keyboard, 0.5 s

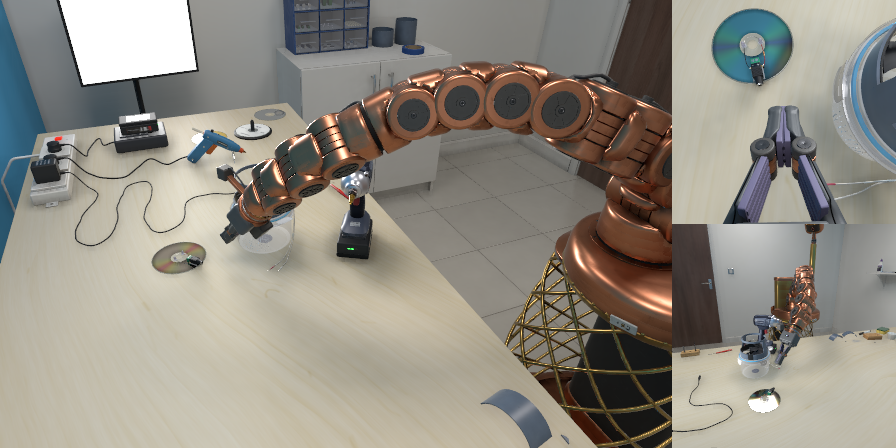R -220 583 836, -53 74 40, 59 -1 81, 0. Camera 674, 0 55 83, 100 -1 0

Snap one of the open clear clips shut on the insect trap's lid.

> d104 r34 w2 i4 e17 j5
